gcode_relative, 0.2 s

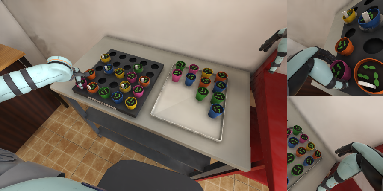R 505 -243 288, 0 0 -100, 100 0 0, 81, tips 13 -10 103, 18 89 104, 3 89 105. L 446 442 56, 0 0 -100, -82 -57 0, 47, tips 13 -8 105, 18 -68 106, 3 -67 106. Base. Head 15 50. Camera 105 21 551, 56 17 -81, 26 -97 -2

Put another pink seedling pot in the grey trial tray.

T2 G91 G1 X0.0 Y0.0 Z0.0 A0.0 B0.0 C0.0 S56.2
T2 M100 (thumb) 0.0 4.1 0.0
T2 M100 (index) 0.0 -6.0 0.0
T2 M100 (middle) 0.0 -5.9 0.0
